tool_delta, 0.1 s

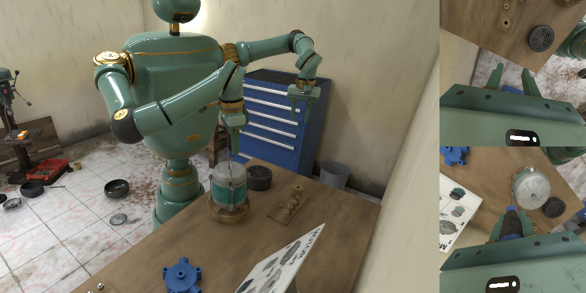R 47 366 686, 8 100 1, -21 0 98, 29. L 313 365 932, 0 100 0, -91 0 41, 40. Base. Camera 676, 1 47 88, 100 -1 0

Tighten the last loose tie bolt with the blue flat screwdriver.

R500500501496500456490 L500500500
